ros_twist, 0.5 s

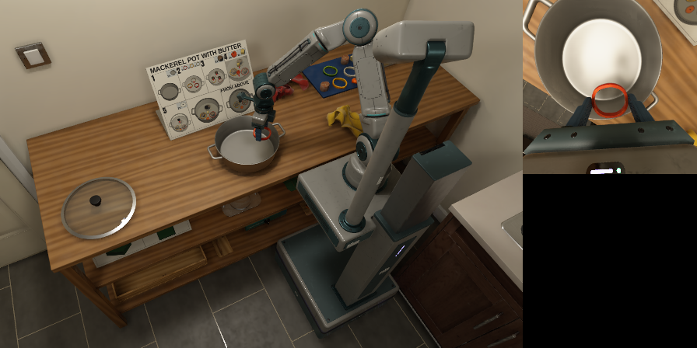R 389 256 123, 0 0 -100, 70 -72 0, 66. Base. Camera -474 727 1207, 51 -28 -81, -44 -90 3

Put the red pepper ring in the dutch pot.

twist: {linear: {x: -0.006, y: 0.000, z: -0.109}, angular: {x: 0.01, y: -0.01, z: 0.03}}
gripper: {position: 0.064}
cmd_vel: {linear: {x: 0.000, y: 0.000}, angular: {z: 0.000}}
